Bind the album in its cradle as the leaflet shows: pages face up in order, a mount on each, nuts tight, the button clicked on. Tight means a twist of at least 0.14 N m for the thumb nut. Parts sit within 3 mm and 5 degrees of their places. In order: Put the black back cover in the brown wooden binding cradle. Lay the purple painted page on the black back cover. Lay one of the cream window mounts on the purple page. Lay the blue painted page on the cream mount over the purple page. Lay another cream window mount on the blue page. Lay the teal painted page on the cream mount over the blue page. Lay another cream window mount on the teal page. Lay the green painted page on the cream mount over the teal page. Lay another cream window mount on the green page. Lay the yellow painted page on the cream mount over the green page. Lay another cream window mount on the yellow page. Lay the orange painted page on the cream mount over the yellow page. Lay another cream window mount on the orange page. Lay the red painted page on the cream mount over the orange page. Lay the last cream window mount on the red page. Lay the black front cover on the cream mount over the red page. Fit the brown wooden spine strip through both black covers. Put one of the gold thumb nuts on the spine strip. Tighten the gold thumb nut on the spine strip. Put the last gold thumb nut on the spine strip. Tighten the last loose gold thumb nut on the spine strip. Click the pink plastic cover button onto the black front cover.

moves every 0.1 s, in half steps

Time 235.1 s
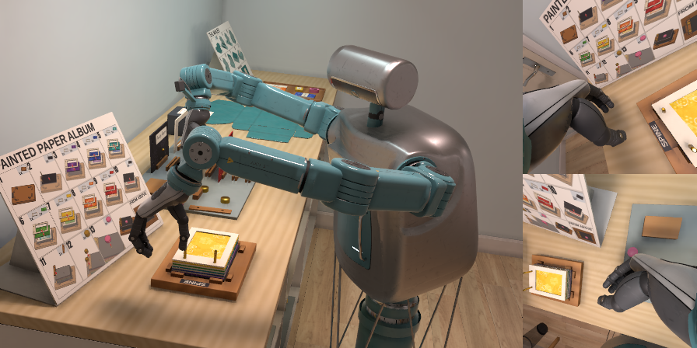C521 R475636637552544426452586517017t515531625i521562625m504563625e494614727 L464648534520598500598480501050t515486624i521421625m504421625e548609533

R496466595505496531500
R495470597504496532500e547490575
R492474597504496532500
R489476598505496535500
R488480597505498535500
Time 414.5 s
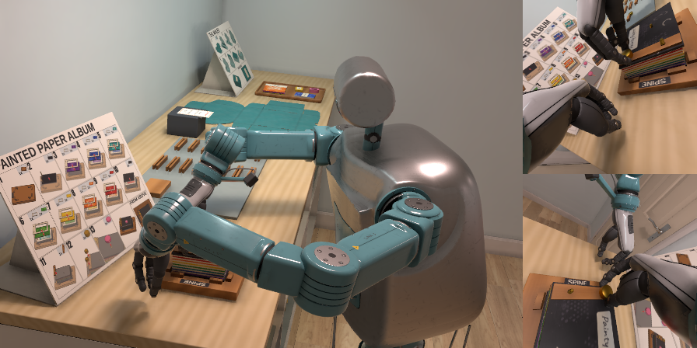C521 R472655554500600500430500428001t501536625i528559625m507545569e488629641 L459666526500600501551501414010t515466625i521441625m504441625e534627477

hold
Rt511508499i494491497
Rt512509498
Rt512510497i494491496
Rt512511497i494490496
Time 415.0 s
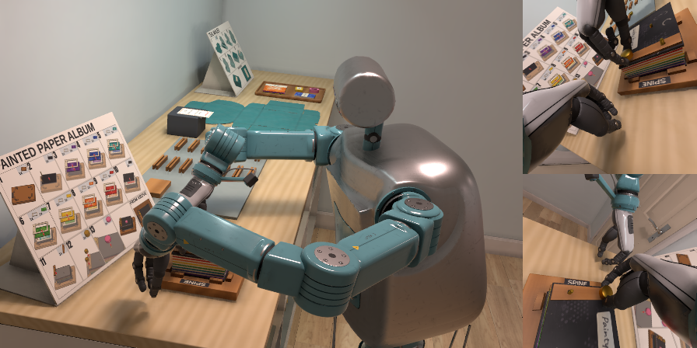C521 R472655554500600499430500428006t506532625i523562626m507545569e488629641 L459666526500600501551501414010t515466625i521441625m504441625e534627477

Rt512512496i494490496
Rt512513496i496489496
hold
Rt504500500i498502500
Rt501497500i498505500
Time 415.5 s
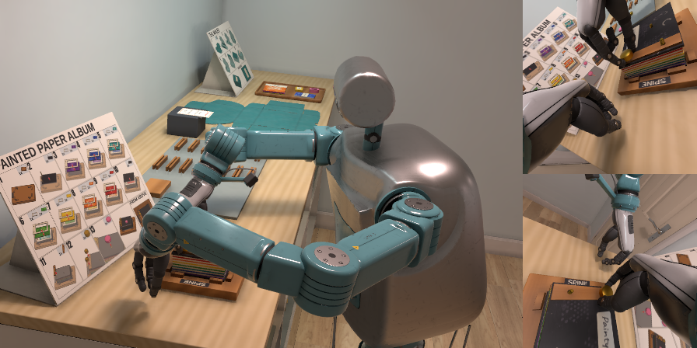C521 R472655554500600500430500428011t514529625i516565626m507545569e488629641 L459666526500600501551501414010t515466625i521441625m504441625e534627477

Rt500496500i499505500
Rt496498500i504503500
Rt491501500i510499500
Rt486506500i513495500
Rt487508499i511493499
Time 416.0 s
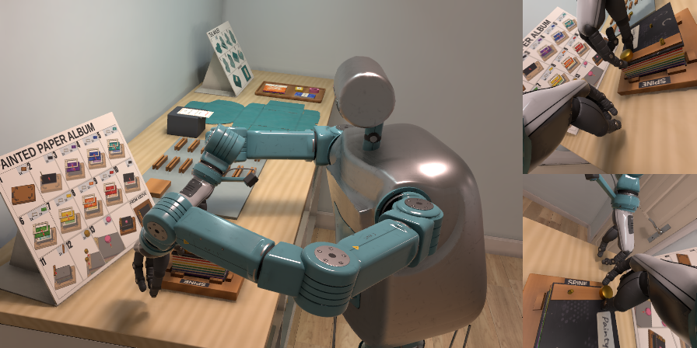C521 R472655554500600500430500428012t503529626i527566626m507545569e488629641 L459666526500600501551501414010t515466625i521441625m504441625e534627477

R500502500t495509499i505492499
Rt504511499i498489498
Rt510513499i494487497
Rt512509500i494490498
Rt512508499i495491497
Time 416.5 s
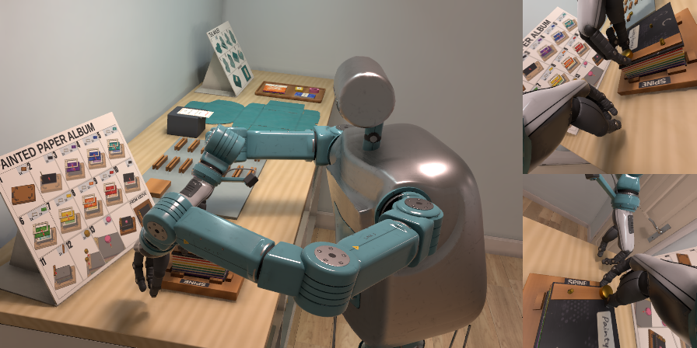C521 R472655554500600499430500428002t502535625i527559626m507545569e488630641 L459666526500600501551501414010t515466625i521441625m504441625e534627477

Ri495492497
Rt512509498i495491496
Ri494491496
Rt512511497i494490496
Rt512511496i494490496
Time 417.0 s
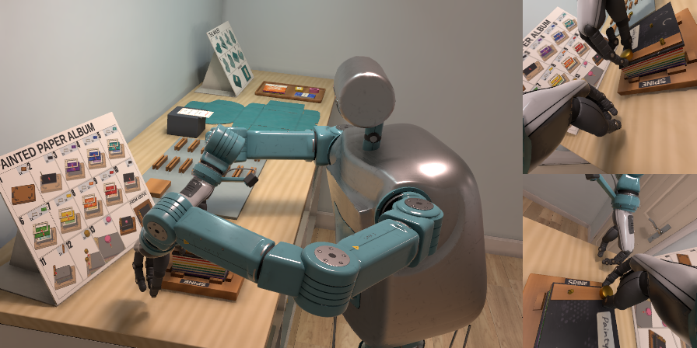C521 R472655554500600499430500428006t505532625i522562626m507545569e488630641 L459666526500600501551501414010t515466625i521441625m504441625e534627477

Rt513513496
Ri497489496
R500500500t506500500i497501500
Rt505498500i498503500
Rt504496500i499505500
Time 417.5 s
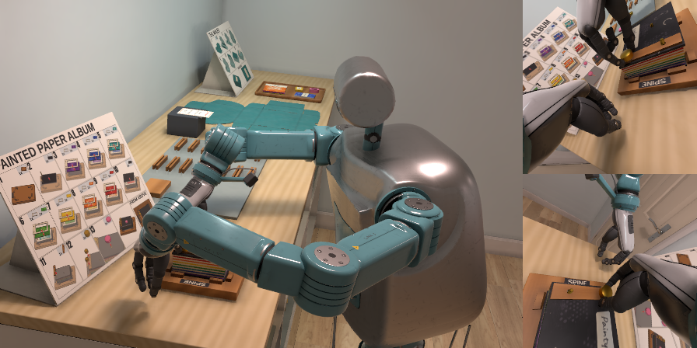C521 R472655554500600500430500428012t513528625i515566626m507545569e488629641 L459666526500600501551501414010t515466625i521441625m504441625e534627477

Rt500497500i502504500
Rt493500500i507501500
Rt487504500i512497500
Rt486507500i513493500
Rt491508499i508492499
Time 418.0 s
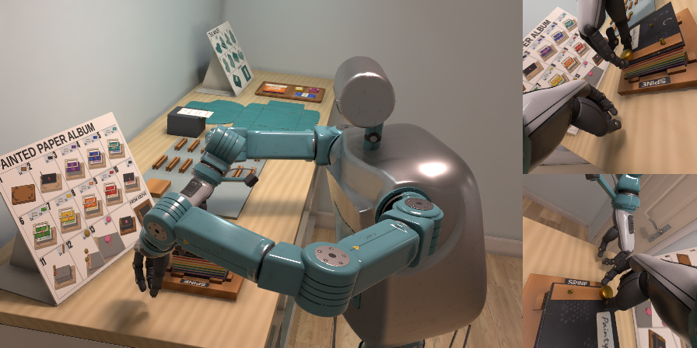C521 R472655554500600500430500428011t502530625i527566626m507545569e488629641 L459666526500600501551501414010t515466625i521441625m504441625e534627477

Rt501510499i501491498
Rt508512499i495488497
Rt511513499i494488497
Rt512508500i495491498
Ri495492497
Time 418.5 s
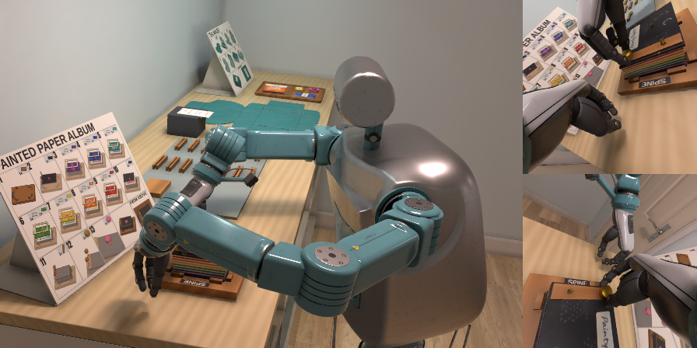C521 R472655554500600499430500428002t502535625i527559626m507545569e488630641 L459666526500600501551501414010t515466625i521441625m504441625e534627477

Rt512508499i494492497
Rt512509498i494491496
Rt512511497i494491496
Rt512512496i495490496
Rt512512496i495490496
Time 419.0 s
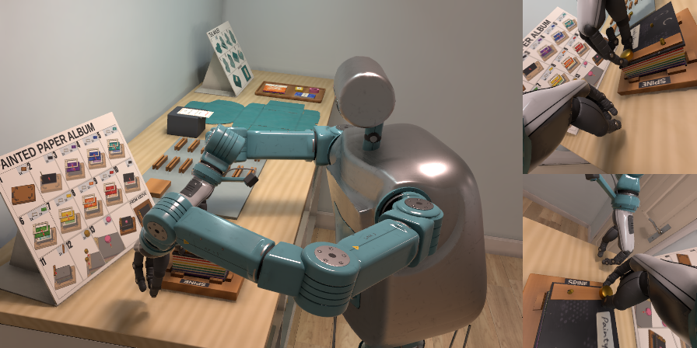C521 R472655554500600500430500428007t508532625i520563626m507545569e488630641 L459666526500600501551501414010t515466625i521441625m504441625e534627477

hold
Rt510514496
Rt504499500i498502500
Rt503496500i498505500
Rt502496500i500505500
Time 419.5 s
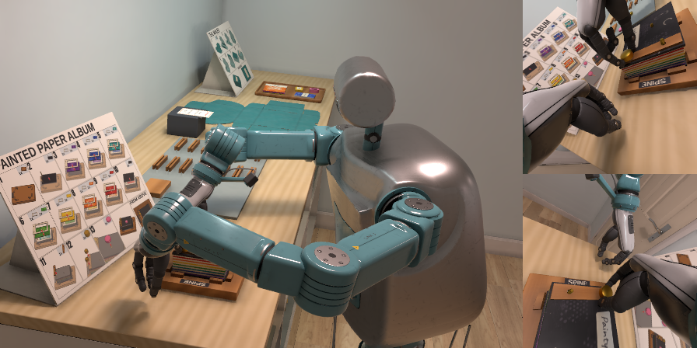C521 R472655554500600500430500428013t513528625i515567625m507545569e488629641 L459666526500600501551501414010t515466625i521441625m504441625e534627477

Rt496498500i505503500
Rt490502500i511499500
Rt486506500i514494500
Rt489508499i511492499
Rt496509499i503491499
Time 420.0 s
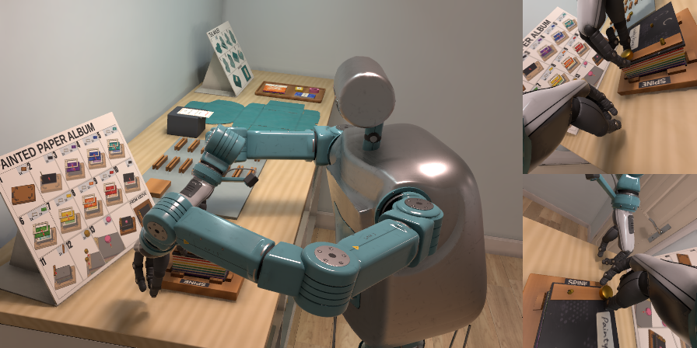C521 R472655554500600500430500428006t500532625i530562625m507545569e488629641 L459666526500600501551501414010t515466625i521441625m504441625e534627477

Rt505512499i496489498
Rt510513499i493487497
Rt512509500i494491498
hold
Rt512509499i495492497
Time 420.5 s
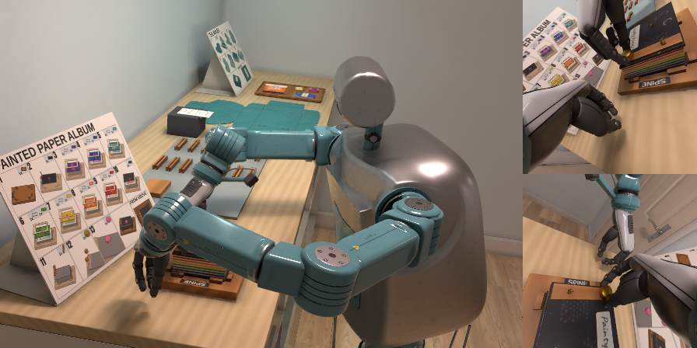C521 R472655554500600499430500428003t503534626i526560626m507545569e488630641 L459666526500600501551501414010t515466625i521441625m504441625e534627477

Rt512510498i495491496
Rt512510497i495491496
Rt512511496i495490495
Rt512512496i495490496
Ri495489496
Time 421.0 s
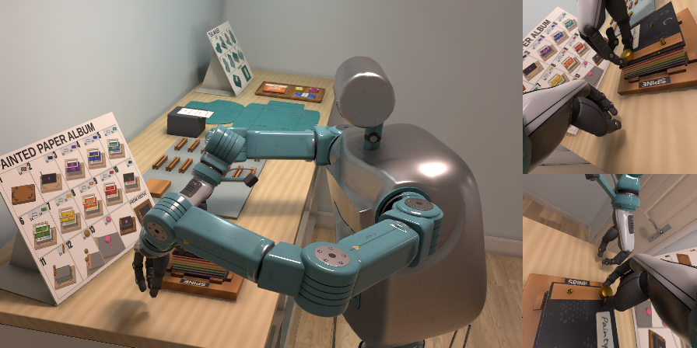C521 R472655554500600500430500428007t508532625i521562625m507545569e488630641 L459666526500600501551501414010t515466625i521441625m504441625e534627477

Rt511513496
Rt505500500i496502500
Rt504497500i499504500
Rt502496500i499505500
Rt498497500i503504500
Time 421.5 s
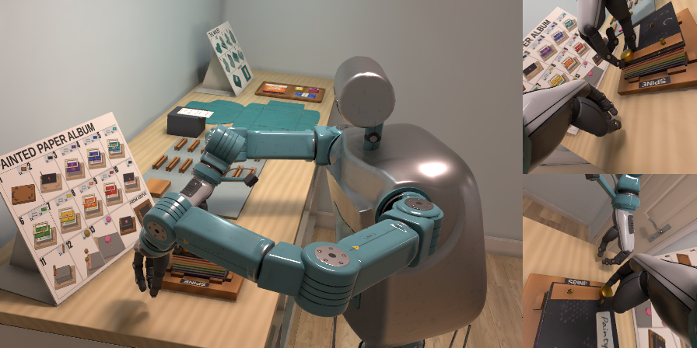C521 R472655554500600500430500428014t514527625i515567625m507545569e488629641 L459666526500600501551501414010t515466625i521441625m504441625e534627477

Rt492500500i508501500
Rt487504500i513496500
Rt487507500i513493500
Rt493509499i507492499
Rt502511499i499490498
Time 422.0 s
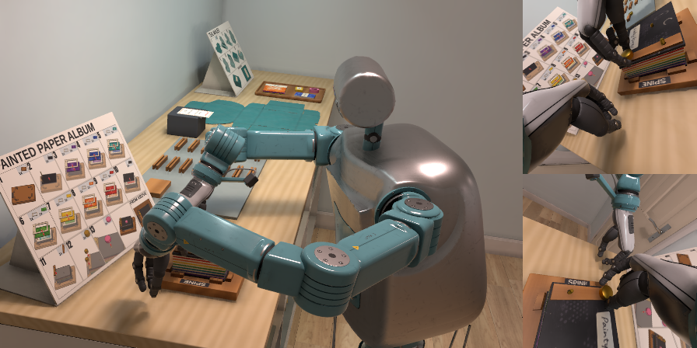C521 R472656554500600500430500428005t499534625i530561625m507545569e488629641 L459666526500600501551501414010t515466625i521441625m504441625e534627477

Rt509513499i494487497
Rt511513499i494488497
Rt512508500i495491498
Rt512508499i495492497
Rt512509498i494492496
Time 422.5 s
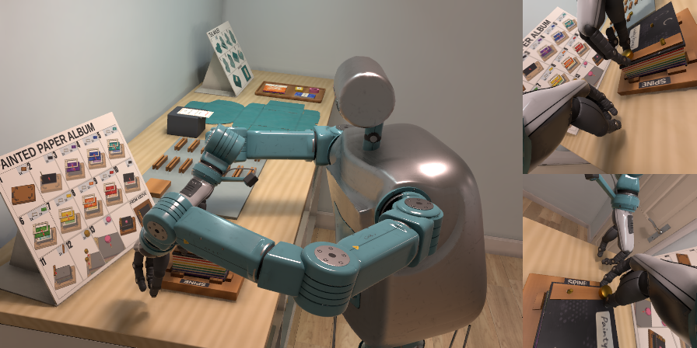C521 R472655554500600499430500428004t504534626i526560626m507545569e488630641 L459666526500600501551501414010t515466625i521441625m504441625e534627477

Rt512510497i494491496
Rt512511497i494491496
Rt512511496i495490496
Rt512512496i495490496
Rt511513496i496489496
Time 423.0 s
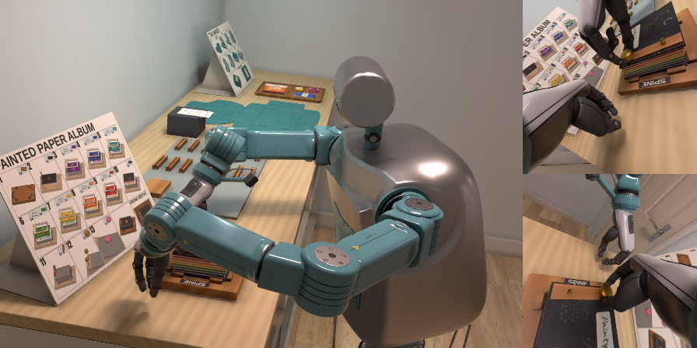C521 R472655554500600500430500428009t510531625i518563625m507545569e488630641 L459666526500600501551501414010t515466625i521441625m504441625e534627477

hold
Rt504498500i498503500
Rt503496500i500506500
Rt500496500i501505500
Rt494499500i506502500
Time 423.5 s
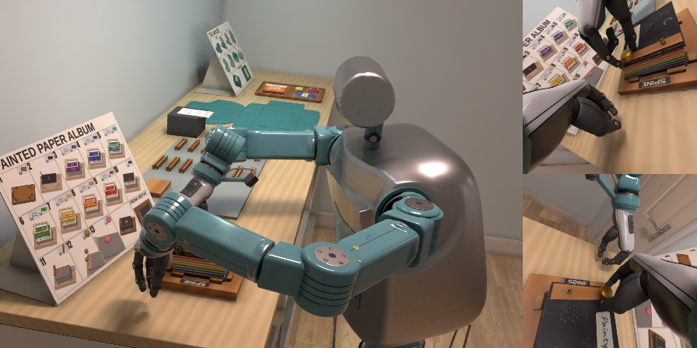C521 R472655554500600500430500428015t514527625i516568625m507545569e488629641 L459666526500600501551501414010t515466625i521441625m504441625e534627477

Rt488503500i511498500
Rt486507500i514494500
Rt490508500i510493500
Rt498510499i502491499
Rt507512499i495488498
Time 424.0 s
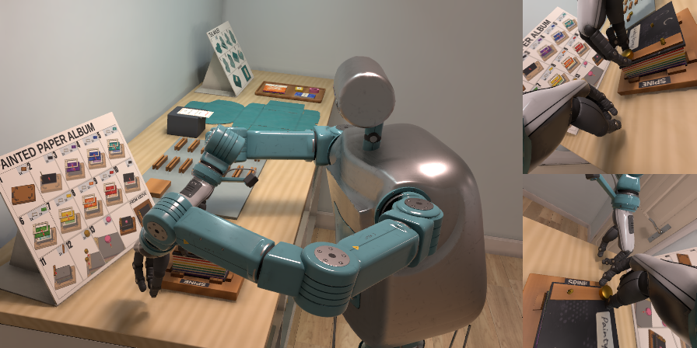C521 R472656554500600500430500428002t500535625i529560625m507545569e488629641 L459666526500600501551501414010t515466625i521441625m504441625e534627477

Rt511513499i493487497
Rt512508500i495491498
Ri495491497
Rt512508498i495492496
Rt512509498i495491496
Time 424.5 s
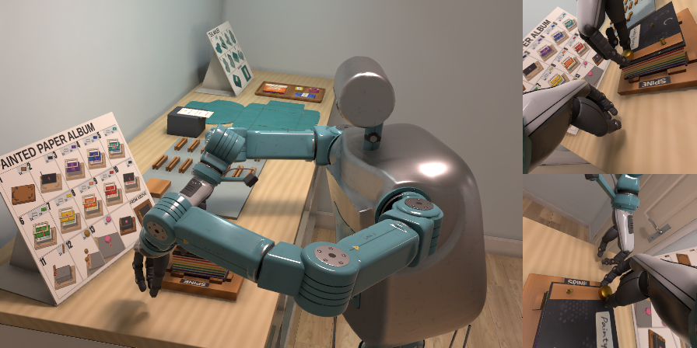C521 R472655554500600499430500428004t504534626i525560626m507545569e488630641 L459666526500600501551501414010t515466625i521441625m504441625e534627477

Rt512510497i494491496
Rt512511497i494490496
Rt512512496i494490496
Rt512513496i496489496
Rt511514496
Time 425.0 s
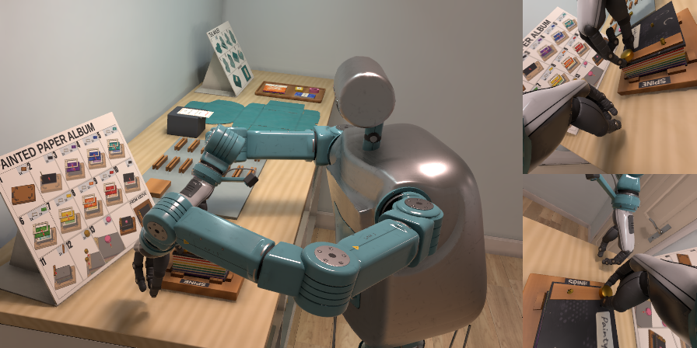C521 R472655554500600500430500428009t510530625i517563626m507545569e488629641 L459666526500600501551501414010t515466625i521441625m504441625e534627477

Rt505500500i498502500
Rt504497500i499505500
Rt503496500i500505500
Rt498498500i504503500
Rt491501500i509499500
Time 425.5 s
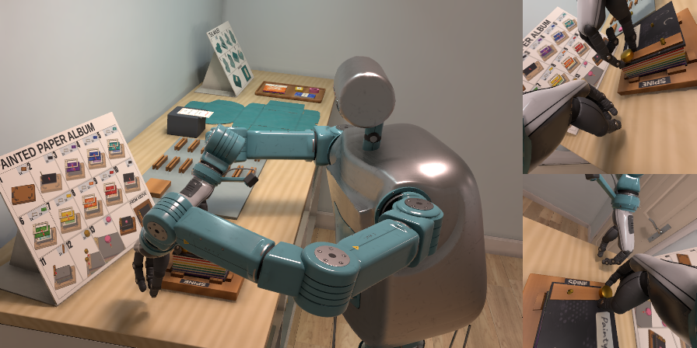C521 R472655554500600500430500428015t512526625i518568626m507545569e488629641 L459666526500600501551501414010t515466625i521441625m504441625e534627477

Rt486505500i513495500
Rt487508499i512493499
Rt495509499i506492499
Rt504512499i498490498
Rt510513499i493487497
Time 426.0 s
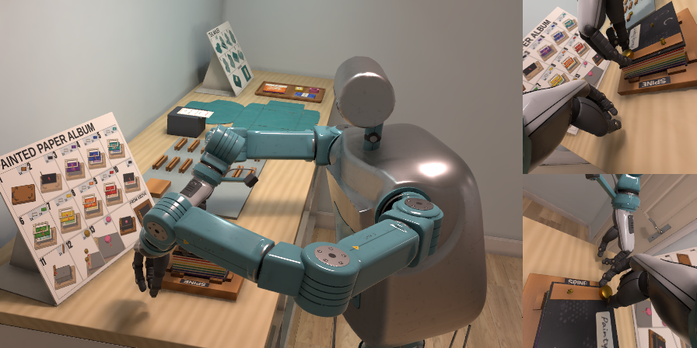C521 R472656554500600500430500428001t501536625i529559625m507545569e488630641 L459666526500600501551501414010t515466625i521441625m504441625e534627477

Rt512509500i494491498
hold
Rt512508499i495492497
Ri494491496
Rt512510497i494491496
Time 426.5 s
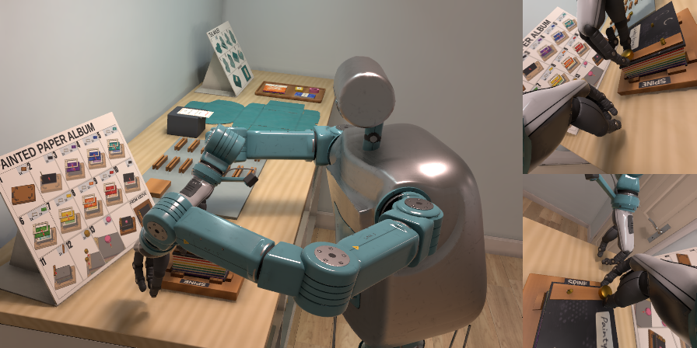C521 R472655554500600499430500428005t505533626i524561626m507545569e488630641 L459666526500600501551501414010t515466625i521441625m504441625e534627477

Rt512511497i494490496
R500502500t513512496i495490496
Ri495489496
Ri497489496
Rt506500500i497501500
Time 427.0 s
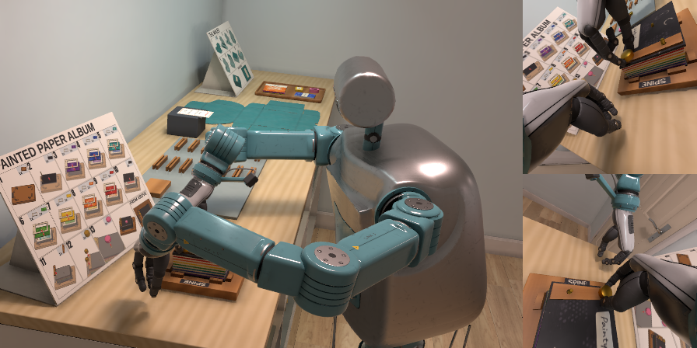C521 R472655554500600500430500428009t510530625i516563625m507545569e488629641 L459666526500600501551501414010t515466625i521441625m504441625e534627477

Rt505498500i499504500
Rt504496500i500505500
Rt501497500i502504500
Rt494500500i507501500
Rt488504500i512497500
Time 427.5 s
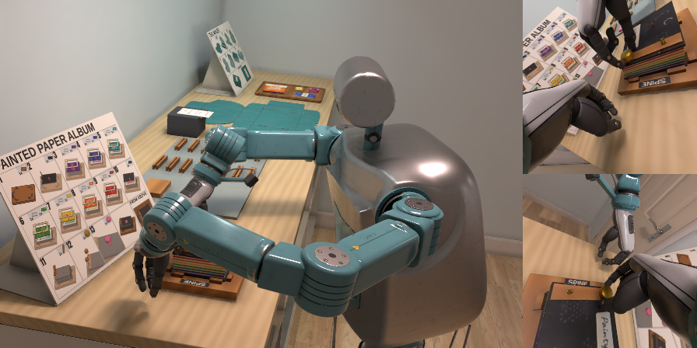C521 R472655554500600500430500428015t510527625i520568626m507545569e488629641 L460666526500600501551501414010t515466625i521441625m504441625e534627477

Rt486507500i513493500
Rt491508499i508492499
Rt500510499i500491498
Rt508513499i495488497
Rt511513499i493488497
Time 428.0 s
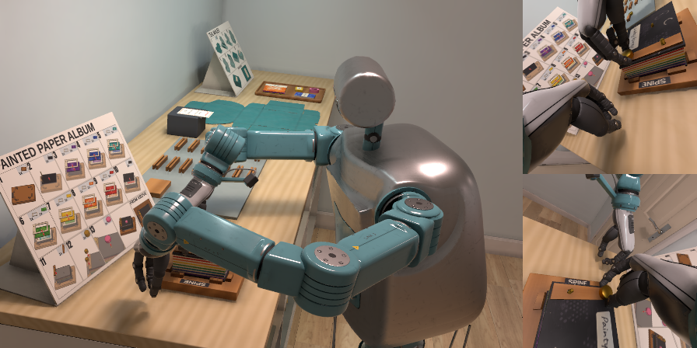C521 R472656554500600500430500428001t501536625i528559625m507545569e488630641 L459666526500600501551501414010t515466625i521441625m504441625e534627477

Rt512509500i495491498
Rt512508499
Rt512509498i495491496
Rt512510497i494491496
Rt512510497i494491496
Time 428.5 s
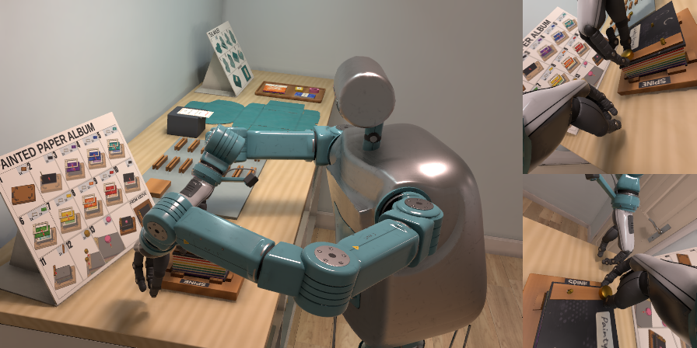C521 R472655554500600499430500428005t504533625i524561626m507545569e488630641 L459666526500600501551501414010t515466625i521441625m504441625e534627477

Rt512511497i494490496
Rt513512496i495490496
Ri496489496
Rt512514496
Rt506499500i498502500
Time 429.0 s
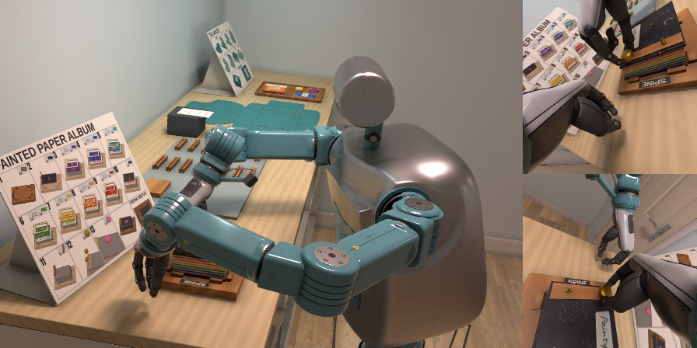C521 R472655554500600500430500428009t511530625i516563625m507545569e488629641 L459666526500600501551501414010t515466625i521441625m504441625e534627477

Rt504496500i499505500
Rt502496500i500505500
Rt497498500i505503500
Rt491502500i511499500
Rt487506500i514495500
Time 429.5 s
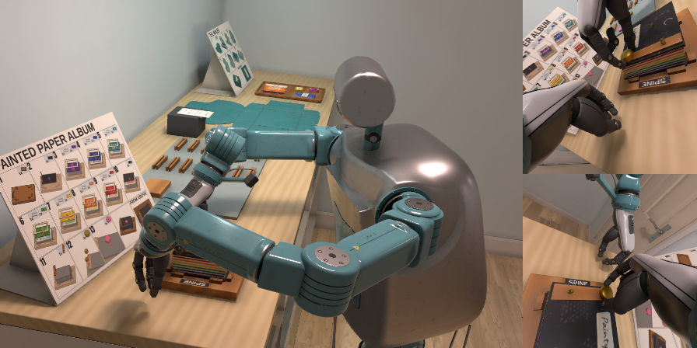C521 R472655554500600500430500428014t508527625i523568626m507545569e488629641 L460666526500600501551501414010t515466625i521441625m504441625e534627477

Rt489508500i511493500
Rt496509500i503492499
Rt505512499i496489498
Rt510514498i493487496
Rt512509499i495490497
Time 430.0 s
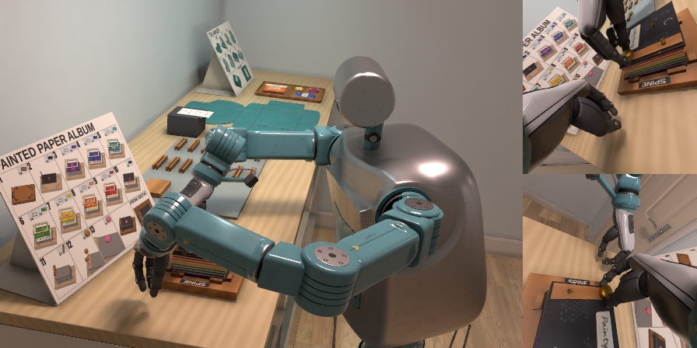C521 R472656554500600500430500428002t501536625i528559625m507545569e488630641 L459666526500600501551501414010t515466625i521441625m504441625e534627477

Ri495491497
Rt512508499i495491497
Rt512509498i494491496
Rt512509498i494491496
Rt513510497i494491496
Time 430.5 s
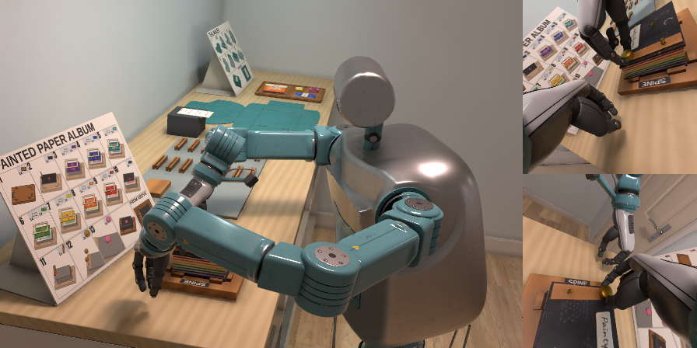C521 R472656554500600500430500428005t504533625i523562625m507545569e488630641 L459666526500600501551501414010t515466625i521441625m504441625e534627477

Rt514511497i495490496
Ri496489496
Rt512513496i497488496
Rt507499500i497502500
Rt505496500i498505500
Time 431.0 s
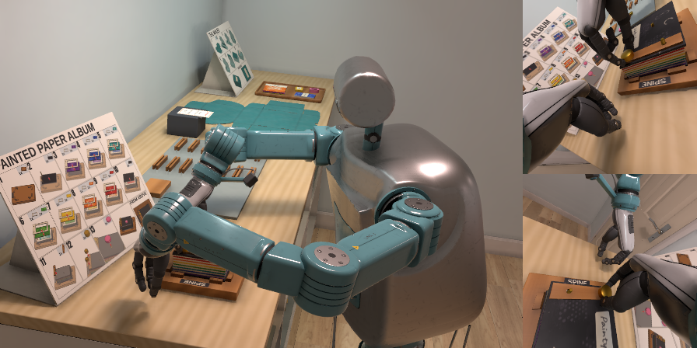C521 R472655554500600500430500428009t510531625i516564625m507545569e488629641 L459666526500600501551501414010t515466625i521441625m504441625e534627477

Rt504495500i500506500
Rt500497500i503504500
Rt493500500i508500500
Rt488505500i513495500
Rt487507500i513493500
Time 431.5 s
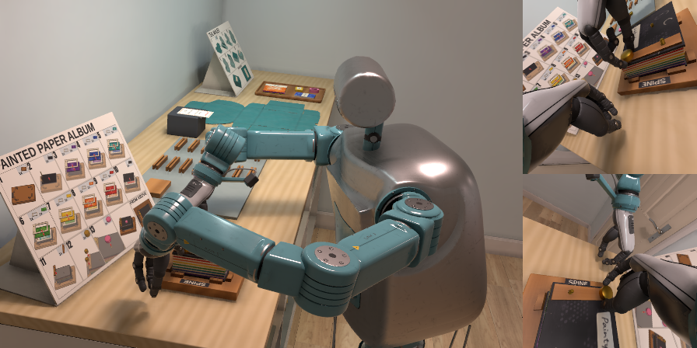C521 R472655554500600500430500428012t504529625i526566626m507545569e488629641 L460666526500600501551501414010t515466625i521441625m504441625e534627477

Rt493509500i507492500
Rt502511499i499490498
Rt509514499i494487497
Rt510513498i493488496
Rt511508499i494491497
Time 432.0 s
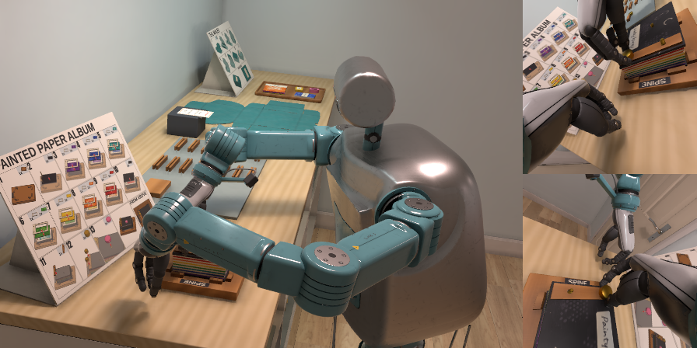C521 R472656554500600500430500428001t501536625i528559625m507545569e488630641 L459666526500600501551501414010t515466625i521441625m504441625e534627477

Rt512508499
Rt513508499i495491497
Rt513509498i495491496
Rt513510497i494491496
Rt514511497i494490496
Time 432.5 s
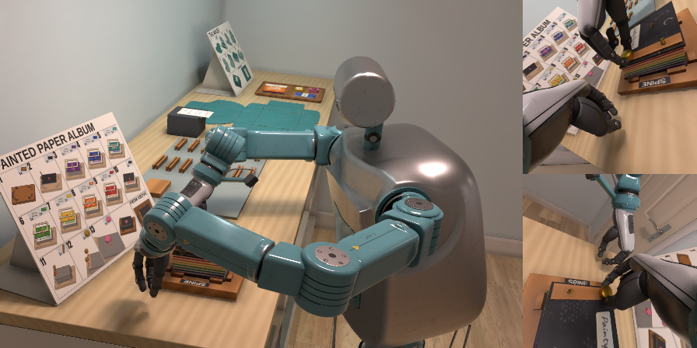C521 R472656554500600500430500428006t505533625i522562626m507545569e488630641 L459666526500600501551501414010t515466625i521441625m504441625e534627477

Rt514512497i495490496
Rt513513496i496489496
hold
Rt505498500i497503500
Rt504495500i499506500
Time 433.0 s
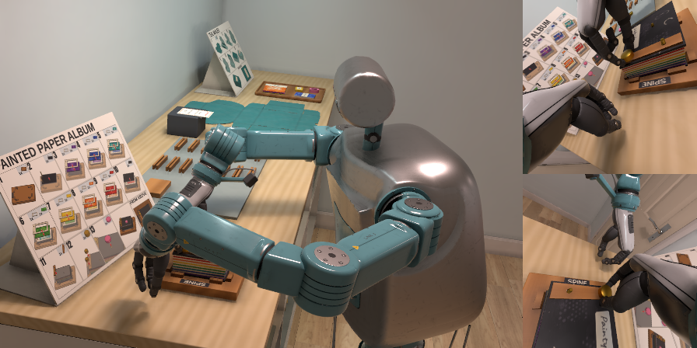C521 R472655554500600500430500428010t511530625i515565625m507545569e488629641 L459666526500600501551501414010t515466625i521441625m504441625e534627477

Rt502496500i501505500
Rt496498500i506502500
Rt490503500i512497500
Rt487506500i514494500
Rt490508500i510493500
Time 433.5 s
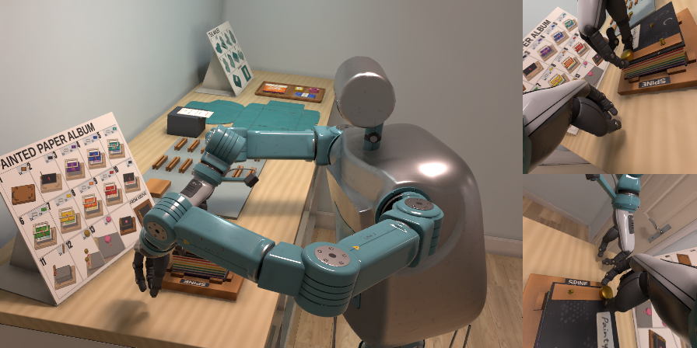C521 R472655554500600500430500428010t502530625i528565626m507545569e488629641 L460666526500600501551501414010t515466625i521441625m504441625e534627477

Rt498510500i502491499
Rt506512499i495488497
Rt511514498i493487496
Rt512509499i494491497
hold
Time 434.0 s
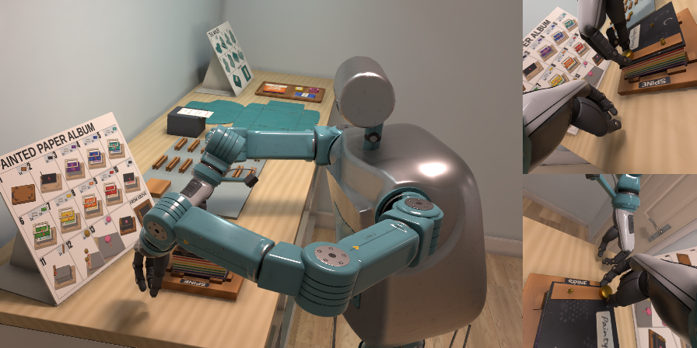C521 R472656554500600500430500428002t502536625i527559625m507545569e488630641 L459666526500600501551501414010t515466625i521441625m504441625e534627477

Rt512508499i495491497
Rt513509498i495491496
Ri494491496
Rt514511497i494490496
Ri494490496
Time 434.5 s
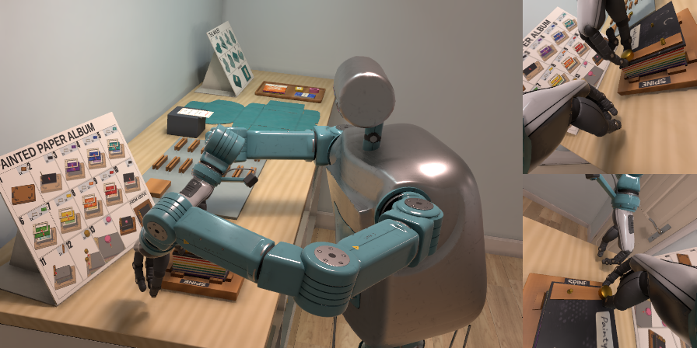C521 R472655554500600500430500428006t506533625i521563626m507545569e488630641 L459666526500600501551501414010t515466625i521441625m504441625e534627477

Rt513512496
Rt512513496i497488496
Rt506498500i497502500
Rt505496500i499505500
Rt503495500i500506500
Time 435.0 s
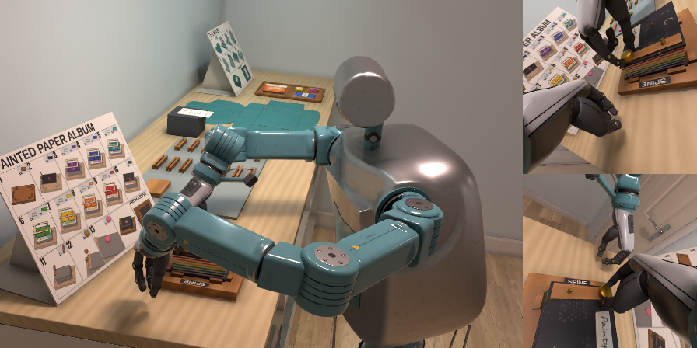C521 R472655554500600500430500428012t512528625i515566625m507545569e488629641 L459666526500600501551501414010t515466625i521441625m504441625e534627477

Rt499497500i504503500
Rt492501500i510499500
Rt487505500i513495500
Rt487508500i512493500
Rt494509500i505492500
